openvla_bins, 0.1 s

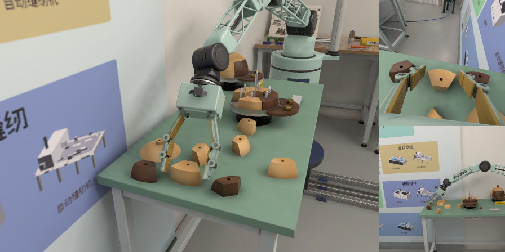R -10 118 853, -22 94 -26, -94 -13 33, 107. Base. Camera 512, -2 -90 -43

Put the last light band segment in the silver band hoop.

128 130 129 128 128 128 155 128 128 128
